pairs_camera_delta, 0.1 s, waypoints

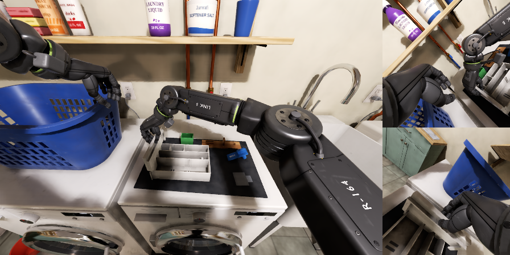R -148 51 492, 0 80 59, -100 -4 4, 8, tips 13 28 104, 17 48 106, 3 49 105, -10 48 102, -23 45 91. L -211 -72 338, 7 68 73, -32 71 -63, 18, tips 13 -24 105, 18 -55 105, 4 -55 105, -10 -55 102, -23 -57 91. Base. Camera 480, 0 -80 -59

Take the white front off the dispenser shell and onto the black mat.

R: position x=+101 y=+3 z=-7 rotation rx=-0.1 ry=-0.3 rz=-0.1 grip=-8 thumb thumb_x=+0 thumb_y=+17 thumb_z=-6 index index_x=-1 index_y=-11 index_z=-4 middle middle_x=+0 middle_y=-1 middle_z=-1 ring ring_x=+0 ring_y=-2 ring_z=+0 little little_x=+0 little_y=+1 little_z=+0 | L: position x=+1 y=+0 z=+0 rotation rx=-0.2 ry=+0.0 rz=-0.2 grip=+1 thumb thumb_x=+1 thumb_y=+0 thumb_z=+0 index index_x=+1 index_y=-1 index_z=+0 middle middle_x=+0 middle_y=+0 middle_z=+0 | base forward=+0 left=+0 turn_left=+0.0
